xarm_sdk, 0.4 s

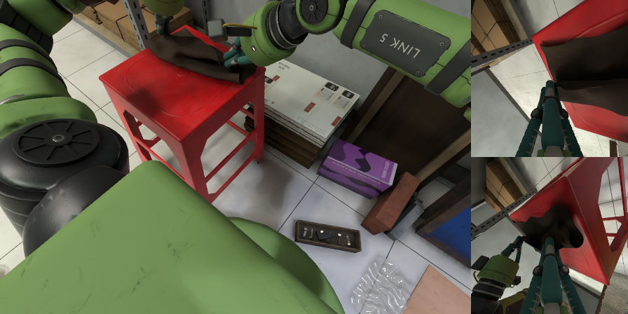R 410 319 462, -1 71 -70, 1 -70 -71, 4. L 396 523 459, 8 50 -86, 6 -87 -49, 4. Camera 101 43 771, 38 33 -86, 65 -76 0
right.set_servo_cartesian([409.9, 319.3, 462.2, -134.8, -0.2, 0.6])
right.set_gripper_position(30)
left.set_servo_cartesian([396.4, 522.6, 458.6, -150.2, -5.8, 0.7])
left.set_gripper_position(36)

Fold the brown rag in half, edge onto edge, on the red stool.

right.set_servo_cartesian([414.1, 318.9, 478.0, -132.4, 3.2, 0.7])
right.set_gripper_position(1)
left.set_servo_cartesian([401.9, 522.2, 475.3, -150.3, -7.0, 0.7])
left.set_gripper_position(2)
